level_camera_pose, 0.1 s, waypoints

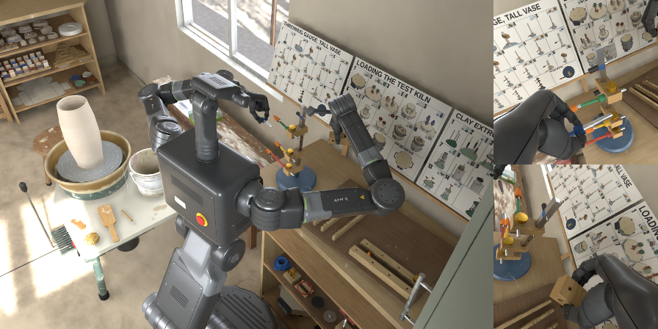R 324 952 1200, 14 99 -3, 17 0 99, 31, tips 16 23 124, 23 69 125, 7 69 125, -10 43 56, -22 42 51. L 63 1005 1378, 28 93 -24, -83 11 -55, 5, tips 15 -33 124, 16 -60 126, 6 -45 63, -10 -43 56, -22 -42 51. Base. Camera 1315, 0 67 74, 100 0 0
R581738550514599497517500599031t500500500i500500500m500500500r500500500l500500500 L516751595528593476417511445005t500500500i500500500m500500500r500500500l500500500 B500500500

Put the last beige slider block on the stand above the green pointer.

R570729564513599502493499600017t501522494i499489497m499491497r500499500 L516751594528593476417511445000t502486496i502514495 B500500501
